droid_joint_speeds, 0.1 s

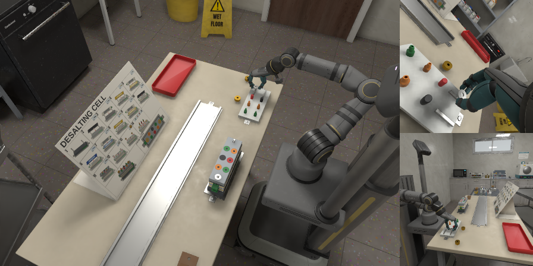R joints -51 -58 -75 117 -49 51 -10, 360 -249 48, 0 0 -100, 100 0 0, 18, tips 12 23 104, 20 53 105, 5 54 105. Torso joints 386. Base. Camera 189 754 1033, 24 -54 -80, -92 -40 0

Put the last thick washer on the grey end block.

[0.05, 0.14, 0.58, -0.18, 0.23, 0.44, 0.22, 0.80, 0.000, 0.000, 0.000, 0.000, 0.000, 0.000, 0.000, 0.000, 0.000, 0.010, 0.000, 0.000, 0.00]
